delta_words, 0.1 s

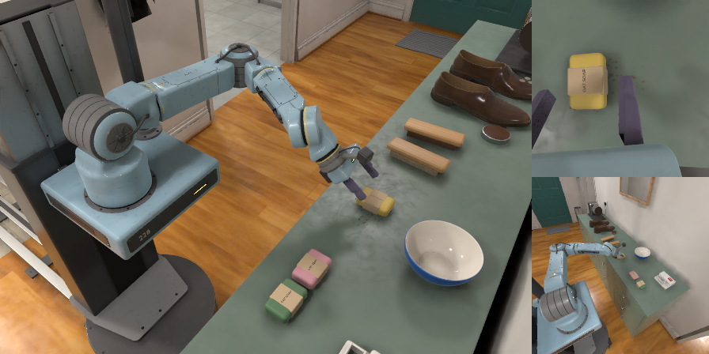R 212 658 644, 65 66 -37, -49 0 -87, 72. Base. Camera 1555, 0 69 73, 100 0 0

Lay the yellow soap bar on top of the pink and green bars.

R right 9 away 16 cw 5 B500500500
